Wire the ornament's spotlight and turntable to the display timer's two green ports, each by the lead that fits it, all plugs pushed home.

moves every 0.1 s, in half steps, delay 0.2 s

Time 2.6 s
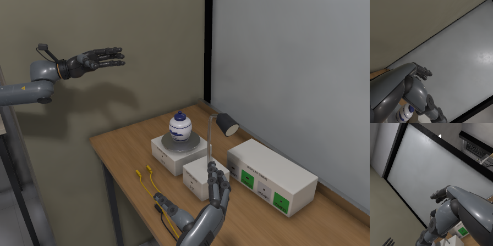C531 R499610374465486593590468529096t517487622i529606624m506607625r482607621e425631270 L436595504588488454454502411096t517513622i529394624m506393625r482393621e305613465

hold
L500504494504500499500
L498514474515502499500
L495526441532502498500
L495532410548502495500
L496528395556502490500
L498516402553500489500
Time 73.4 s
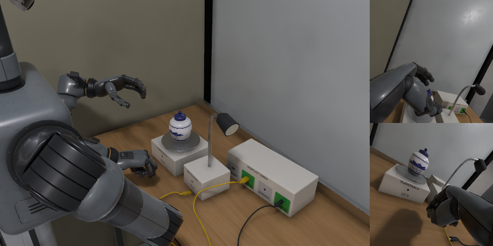C531 R465679465535592517590462518000t521551619i525561626m506554624r488533568e482645381 L456623496577537448437529428057t517490624i527417625m506416625r484416621e322601473

R494540506492492487500e475512498
R495532502497494490500e479514493
R497520501500496494500e486510491
R499512502499498497500e488508492
R499508502e488508492
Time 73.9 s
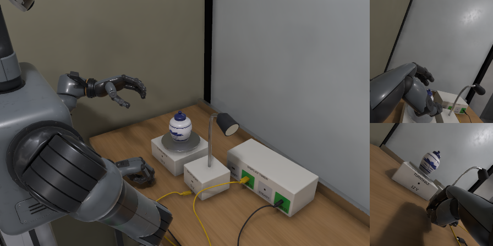C531 R464687467548587513582450528000t521551619i525561626m506554624r488533568e476646384 L456623496577537448437529428057t517490624i527417625m506416625r484416621e322601473

hold
hold
Rm500497499
R500494500m500496499e501494498 L501494498e501498498
R500482500m500494498e501482498 L501482498e501486498
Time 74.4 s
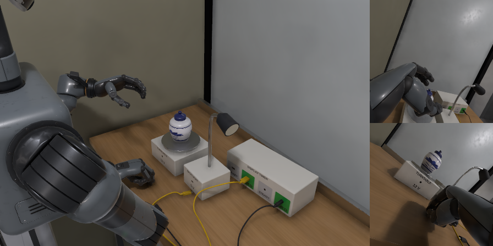C531 R464689467548587513582450529000t521551619i525561626m506554624r488533568e474648382 L456623495577537448437529428057t517490624i527417625m506416625r484416621e322601473

R498470499e501470498 L500470500e500472500
R501460498e503462499 L500460500e500462500
R500450500e503458499 L500450500e500454500
R500450500e503458499 L500450500e498452499
R500456500e503460499 L500456500e500456500
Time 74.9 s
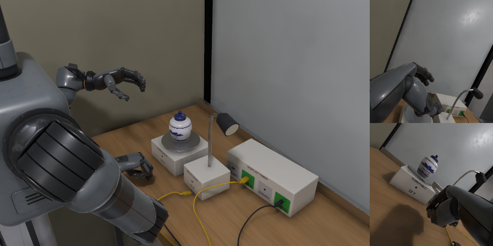C531 R464681467548587513582450529000t521551619i525561626m506548623r488533568e474642382 L456616495577537448437529428057t517490624i527417625m506416625r484416621e322596473

R500460500e503462499 L501460498e500460500
R500462500e501462498 L501462498e500464500
R500462500e501460498 L500462500e501464498
R500460500e501458498 L500460500e500460500
R500460500e501458498 L500460500e500458500
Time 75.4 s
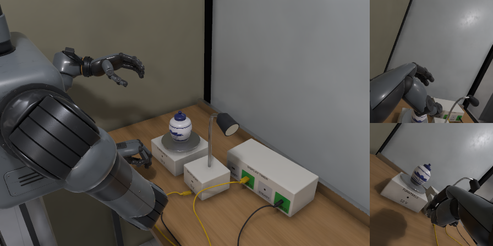C531 R464670467548587513582450529000t521551619i525561626m506548623r488533568e475631382 L456605495577537448437529428057t517490624i527417625m506416625r484416621e322584473

R500460500e501458498 L500460500e500460500
R501460498e501460498 L500460500e500460500
R500458500e503460499 L500458500e500458500
R500460500e500460500 L501460498e500460500
R500460500e500460500 L501460498e501462498
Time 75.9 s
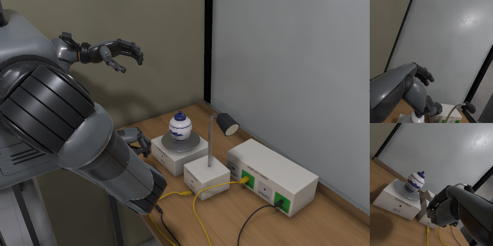C531 R464658467548587513582450529000t521551619i525561626m506548623r488533568e474619382 L456592496577537448437529428057t517490624i527417625m506416625r484416621e322573473

R500464500e501460498 L500462500e501462498
R500470500e498460499 L500470500e501466498
R500480500e498470499 L500482500e501476498
L500492500
hold
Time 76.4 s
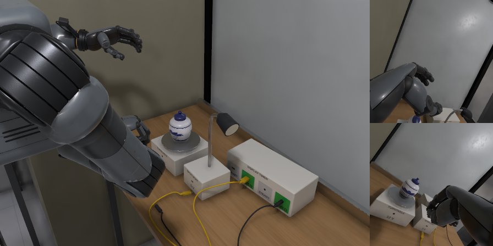C531 R464648467548587513582450529000t521551619i525561626m506548623r488533568e474608382 L456583495577537448437529428057t517490624i527417625m506416625r484416621e322562473

hold
R500498500
hold
Rt497476506i501515501m500491485r500505500
Rt495450506i503534500m500491460
Rt495443504i504536500m500498455r500505501
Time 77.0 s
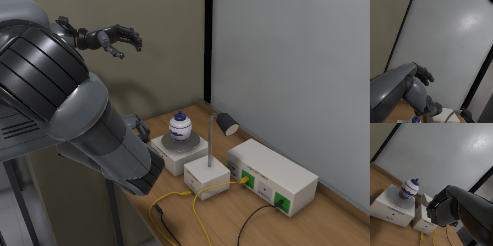C531 R464648467548587513582450529000t521551619i525561626m506548623r488533568e474606382 L456582495577537448437529428057t517490624i527417625m506416625r484416621e322561473

Rt499457499i503531497r500504499
Rt501477496
Rt501490497i501508498
hold
hold
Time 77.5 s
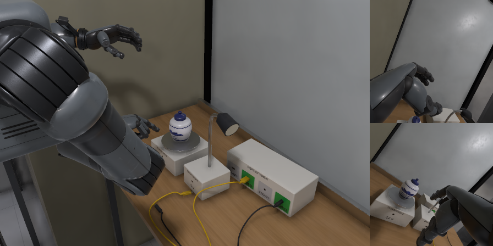C531 R464648467548587513582450529067t517490623i529604624m506544575r487540566e474606382 L456582495577537448437529428057t517490624i527417625m506416625r484416621e322561473

hold
Rt500499500
hold
hold
hold
R511508491506498500500t500503501i500497501e505508479
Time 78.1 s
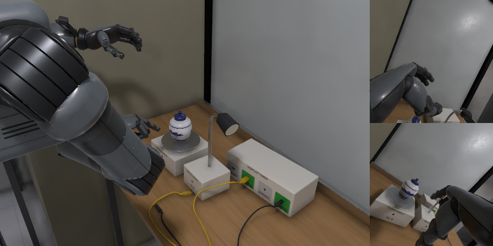C531 R464648467548587513582450529071t517487622i529605624m506544575r487540566e474606382 L456582495577537448437529428057t517490624i527417625m506416625r484416621e322561473

R525516483513498500500t500508502i499492501e511514457
R534524474518498502500t500511502i499489501e522512448
R538530469527496503500t500510501i499488500
R541534468532496505500t500510498i499489494
R538534469533498509500t500510493i499488489
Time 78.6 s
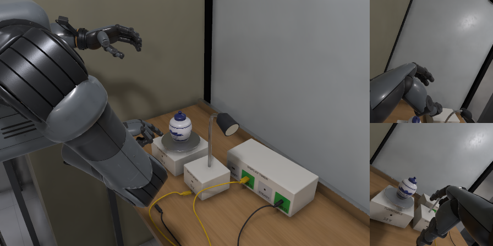C531 R467650465548586519582449527063t517492623i528599625m506544575r487540566e476609375 L456582496577537448437529428057t517490624i527417625m506416625r484416621e322561473

R534532474533500514500t500511488i499488485
R531530477533502516500t500512486i499489489
R527530478530506519500t500511489i499490494
R525532477526508524500t500511494i499490498e511498468
R524530481521512526500t500510498i500495500e507498475
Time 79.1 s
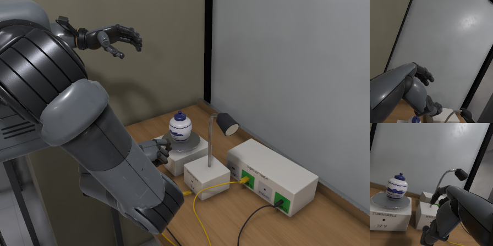C531 R478659458539579548586451510033t517511613i527577611m506544575r487540566e484609360 L456582495577537448437529428057t517490624i527417625m506416625r484416621e322561473

R522526484514516526500t500504500i500495500
R520522486507520528500t500502500i500497500
R519520488503522528500
R516516491501524528500t500502500
R513514492498526525500t500503500
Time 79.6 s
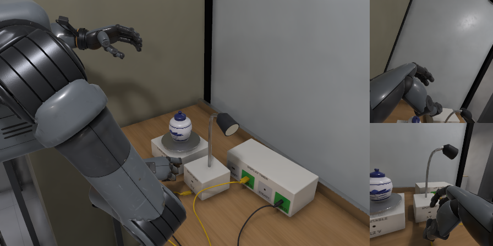C531 R484666453529577557595470493016t517523608i526568609m506544575r487540566e484609353 L456582495577537448437529428057t517490624i527417625m506416625r484416621e322561473

R510512495494526523500t500501499i500498499
R510512497492526523500t500506498i499492497m500500497r500500498e482508515
R509510499490528522500t500501500i500499500m500499500r500500501
R509508499489528519500t501506499i500496499m500500498r500500499
R507508498489528519500t500499501i500504502m500500501r500500501
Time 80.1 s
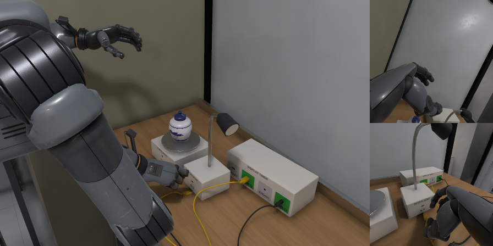C531 R487671451521584550595496468012t517526607i526564608m506544575r487541566e479612353 L456582495577537448437529428057t517490624i527417625m506416625r484416621e322561473

R507508498488530517500i500503501m500500501
R506506500488530517500
R506506500488530517500
R506506502487530514500e482498545
R506506502487530514500
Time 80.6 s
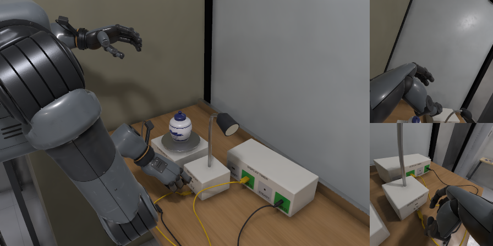C531 R489674450516592535581508442010t517527607i526565609m506544575r487540566e472614360 L456582495577537448437529428057t517490624i527417625m506416625r484416621e322561473

R507506505487530514500
R505506504485530512500e492486552
R503506503486528510500e506482551
R505506504489526509500e509480548
R503506503489522509500e512480540
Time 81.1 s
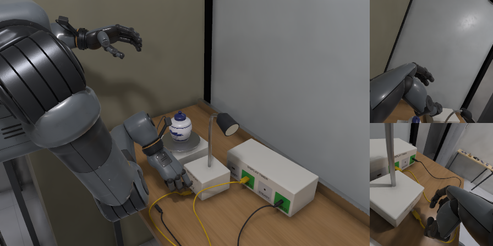C531 R491676450511598519560509420011t517527608i526565609m506544575r487540566e468612373 L456582495577537448437529428057t517490624i527417625m506416625r484416621e322561473

R503506503491518507500e512482532
R502506501494512504500
R502502501495508502500e507490515
R500500500497504501500
hold
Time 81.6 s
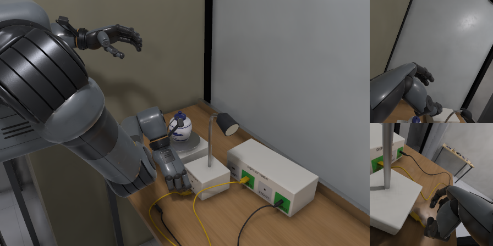C531 R491678450507599508543505410011t517527608i526565609m506544575r487540566e470607383 L456582495577537448437529428057t517490624i527417625m506416625r484416621e322561473

hold
hold
R512512508e511488512
R520524515500498500500e516478527
R518536515e510478531
R514544509502498501500e502480530
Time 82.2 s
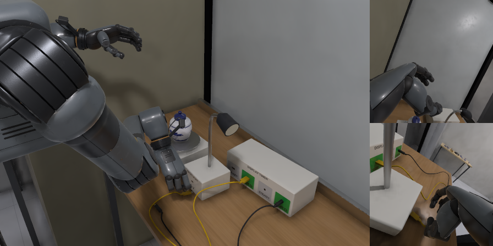C531 R492680450506600507541504409011t517527608i526565609m506544575r487540566e472606386 L456582495577537448437529428057t517490624i527417625m506416625r484416621e322561473

R509536503e497486522
R502524501e497490516
R498516499e499494510
R499510502e501496509
R500506500e502496505
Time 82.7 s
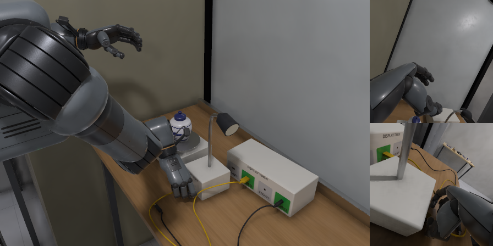C531 R496689453506600507542504410011t517527608i526565609m506544575r487540566e472601393 L456582495577537448437529428057t517490624i527417625m506416625r484416621e322561473

R501504498e505498504
Re504500501
hold
hold
hold
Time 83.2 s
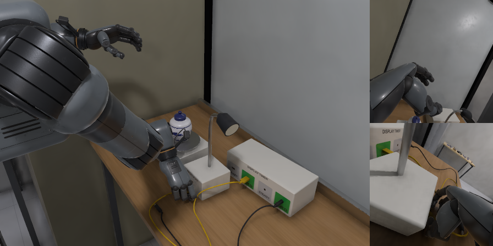C531 R496691453506600508542504410011t517527608i526565609m506544575r487540566e473600394 L456582495577537448437529428057t517490624i527417625m506416625r484416621e322561473

Rt500505500i500495500
hold
hold
R500500500i500495500
Ri500495500
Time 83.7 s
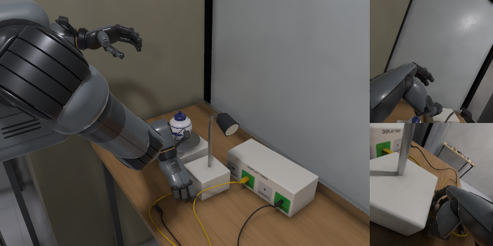C531 R495691453506600508542504410008t517529608i525563609m506544575r487540566e473600394 L456582495577537448437529428057t517490624i527417625m506416625r484416621e322561473

Rt500496500i500495500
Rt500498500i500499500
Rt500501499i500499499m500500499r500500499
Rt500505498i500497498m500500497r500500497
hold
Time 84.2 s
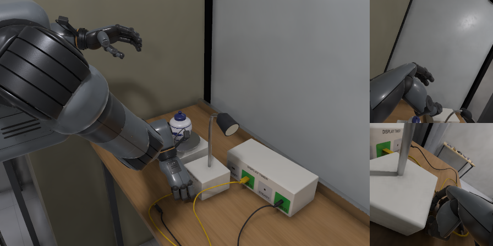C531 R495691453506600508542504410004t517530608i525556609m506544575r487540566e473600394 L456582495577537448437529428057t517490624i527417625m506416625r484416621e322561473

Rm500500497r500500497
Rt501504500i500497499m500500497r500500497
R500498500m500500497
R498492499m500500497r500500497
R497488497t501504499i500496499m500500497r500500497e516500491
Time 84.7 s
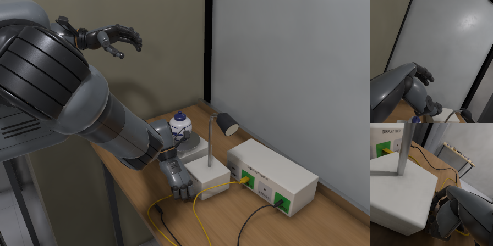C531 R495691453506600508542504410001t517532607i525556608m506544571r487541562e473600394 L456582495577537448437529428057t517490624i527417625m506416625r484416621e322561473

R497486497e518500491
R494484498i500496498m500500497r500501498e510506489
R491484497e503510486
R491486497e499508489
hold
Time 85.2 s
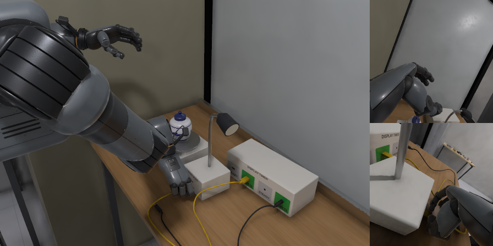C531 R495688452506599508543504410000t517533608i525555609m506544567r487541559e476600392 L456582495577537448437529428057t517490624i527417625m506416625r484416621e322561473

hold
hold
R503494499498502499500t501507497i499494497m500501500
R501490498t502513494i499489493m500501501r500500501
R501486498498504499500t503515493i499487492e495506496
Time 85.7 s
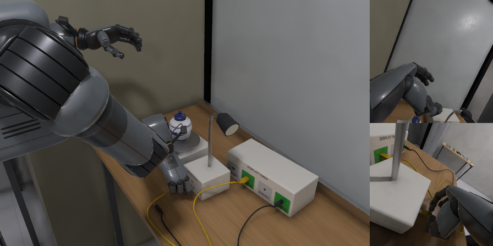C531 R493686452506600508542504410000t517533608i525555609m506544565r487542558e476601390 L456582495577537448437529428057t517490624i527417625m506416625r484416621e322561473

R501486496499506497500t503516492i499486491e489508494
R499486497501506498500i499485491e491506495
R499488497498504499500t503517491i499485490e492504497
R501490498498504499500i499484489m500500499e496502499
Rt504518490r500501499e496502499
